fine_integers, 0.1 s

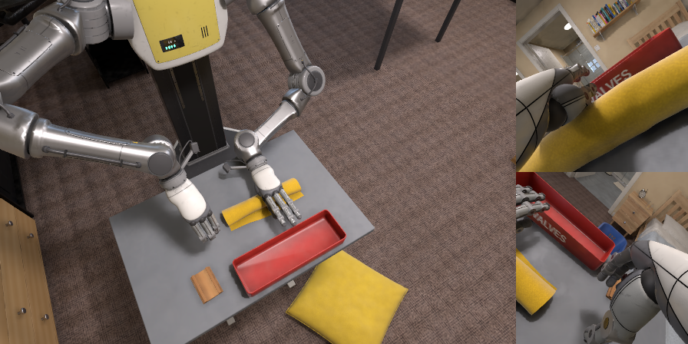R 594 -184 102, 0 0 -100, 99 14 0, 68, tips 12 9 134, 25 93 135, 7 93 135, -11 94 132. L 628 15 -4, 57 0 -82, -82 0 -57, 39, tips 30 -104 101, 29 -155 104, 5 -165 110, -19 -157 105. Base. Camera 990 -198 891, -49 23 -84, 48 88 -4
59420,-18366,10248,-20603,-23700,20,6812,1170,877,13432,2508,9304,13542,675,9314,13547,-1134,9369,13155,62806,1526,-381,-18777,18755,-5930,3949,3038,-10438,10121,2886,-15468,10426,477,-16546,11006,-1883,-15678,10531,0,0,0

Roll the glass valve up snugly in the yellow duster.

59413,-18366,10299,-20608,-23707,23,6846,1212,851,13434,2504,9316,13540,669,9325,13549,-1129,9380,13154,63227,1537,434,-18732,18728,-5989,4161,2987,-10213,10311,2880,-15470,10422,488,-16569,10970,-1903,-15632,10547,-10,-5,4
